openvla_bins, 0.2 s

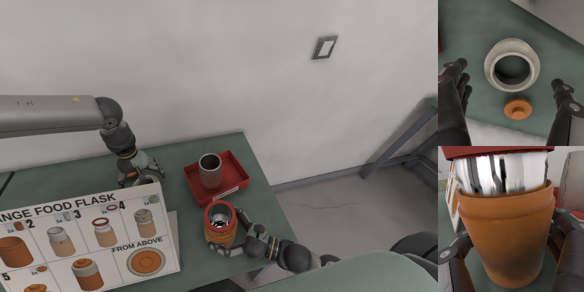R 5 257 574, -91 -23 33, 40 -67 63, 94, tips 0 -58 146, 23 53 146, 0 54 146, -23 54 146. L -279 124 662, 0 68 73, -83 41 -38, 124, tips 0 72 145, 23 -71 147, 0 -70 147, -23 -70 147. Base. Camera 658, 0 -68 -73

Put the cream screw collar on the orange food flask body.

128 128 128 128 128 128 161 128 128 128 128 128 128 128 128 128 128 128 128 128 135 134 128 128 128 251 128 127 128 128 128 128 128 128 128 128 128 128 128 128 128
